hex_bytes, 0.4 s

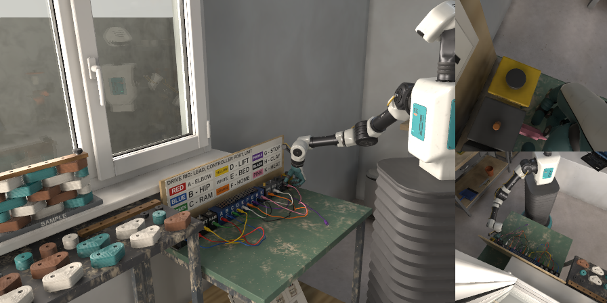R 271 753 1729, -55 82 -15, 64 53 56, 13, tips 17 27 106, 18 65 107, 7 44 67, -10 42 59, -21 40 53. Base. Camera 783, -1 30 95, 100 4 0

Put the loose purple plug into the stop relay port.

7FE8087E2800800800DF08068178038008008007F37FE8418027EF84A7FA802813800800800
